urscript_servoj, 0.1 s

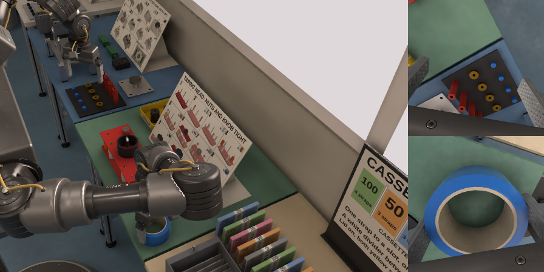R joints 102 31 -118 131 -67 -6 67, 391 -216 32, 0 0 -100, -86 -50 1, 103. L joints 144 52 -128 133 -74 27 -149, 384 353 231, 0 0 -100, -72 69 0, 110. Torso joints 692. Camera 105 -903 1064, 40 63 -66, 87 -49 6
servoj([1.7752, 0.5333, -2.0577, 2.2919, -1.1688, -0.1063, 1.1667]) # right
rq_move(15) # right
servoj([2.5086, 0.9032, -2.2287, 2.3240, -1.3001, 0.4759, -2.6088]) # left
rq_move(0) # left
set_torso([0.692])

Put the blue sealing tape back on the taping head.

servoj([1.8366, 0.5467, -2.0329, 2.3267, -1.1782, -0.0450, 1.1476]) # right
rq_move(38) # right
servoj([2.5117, 0.9048, -2.2281, 2.3267, -1.3011, 0.4773, -2.6076]) # left
